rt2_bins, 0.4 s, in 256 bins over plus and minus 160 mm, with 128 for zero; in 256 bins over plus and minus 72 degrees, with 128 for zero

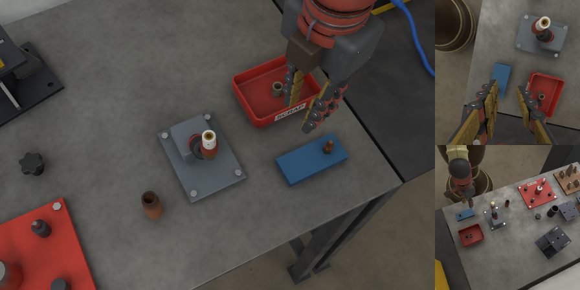R 664 54 186, 0 1 -100, 82 57 1, 31. Camera 366 206 714, 43 -5 -90, -14 -99 -1

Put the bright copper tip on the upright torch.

0 130 85 79 128 128 147 196
